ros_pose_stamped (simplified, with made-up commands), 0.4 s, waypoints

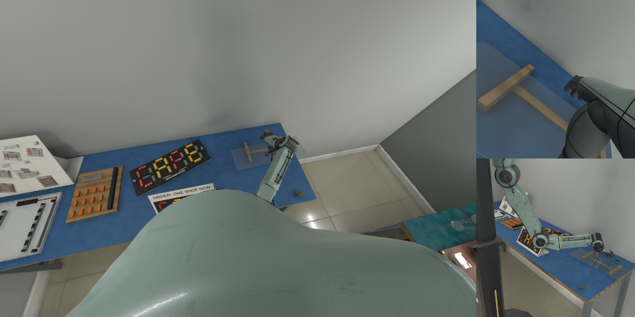R 577 -342 26, -1 0 -100, 100 0 -1, 115, tips 20 -44 126, 27 155 126, 5 155 127, -16 156 122. Base. Camera 95 -18 863, 50 -14 -86, -26 -96 0
pose: {position: {x: 0.5768, y: -0.3419, z: 0.0256}, orientation: {x: -0.706, y: -0.708, z: 0.000, w: 0.003}}
gripper: {position: 0.1152}
thumb: {thumb_x: 0.0195, thumb_y: -0.0438, thumb_z: 0.1257}
index: {index_x: 0.0272, index_y: 0.1554, index_z: 0.1258}
middle: {middle_x: 0.0052, middle_y: 0.1554, middle_z: 0.1267}
ring: {ring_x: -0.0162, ring_y: 0.1562, ring_z: 0.1221}
base: {forward: 0.0000, left: 0.0000, turn_left: 0.000}

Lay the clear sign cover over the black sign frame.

pose: {position: {x: 0.5880, y: -0.3431, z: 0.0155}, orientation: {x: -0.708, y: -0.706, z: -0.008, w: -0.006}}
thumb: {thumb_x: 0.0200, thumb_y: -0.0438, thumb_z: 0.1256}
index: {index_x: 0.0271, index_y: 0.1547, index_z: 0.1257}
middle: {middle_x: 0.0053, middle_y: 0.1547, middle_z: 0.1275}
ring: {ring_x: -0.0161, ring_y: 0.1560, ring_z: 0.1219}
